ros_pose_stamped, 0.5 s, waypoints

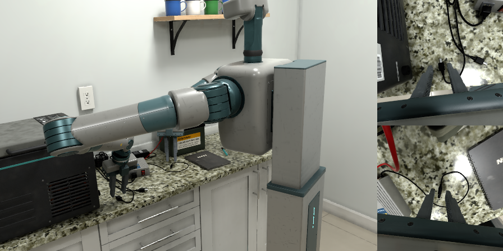R 574 -153 42, -9 15 -99, -87 -49 0, 28. L 534 243 42, 32 -10 -94, -30 -95 0, 38. Base. Camera -494 1108 694, 58 -77 -28, -80 -59 -4
right_pose: {position: {x: 0.5737, y: -0.1526, z: 0.0417}, orientation: {x: -0.861, y: 0.501, z: 0.075, w: 0.041}}
right_gripper: {position: 0.0281}
left_pose: {position: {x: 0.5341, y: 0.2429, z: 0.0422}, orientation: {x: 0.974, y: -0.148, z: 0.170, w: 0.025}}
left_gripper: {position: 0.0379}
base: {forward: 0.0000, left: 0.0000, turn_left: 0.000}

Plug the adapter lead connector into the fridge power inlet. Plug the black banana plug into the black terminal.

right_pose: {position: {x: 0.5745, y: -0.1512, z: 0.0137}, orientation: {x: -0.859, y: 0.504, z: 0.077, w: 0.044}}
right_gripper: {position: 0.0280}
left_pose: {position: {x: 0.5321, y: 0.2379, z: 0.0131}, orientation: {x: 0.976, y: -0.133, z: 0.170, w: 0.023}}
left_gripper: {position: 0.0378}
base: {forward: 0.0000, left: 0.0001, turn_left: 0.000}
